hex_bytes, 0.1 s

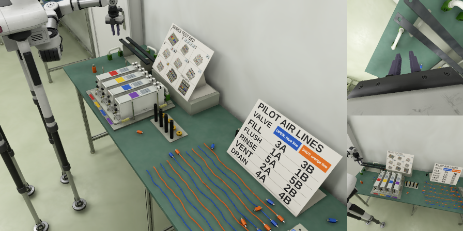R -382 887 1941, 1 100 -1, 99 -1 -14, 22. Base. Camera 1082, 0 64 77, 100 -1 0

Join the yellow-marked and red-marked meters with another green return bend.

800800800800800800CD87FF83E800
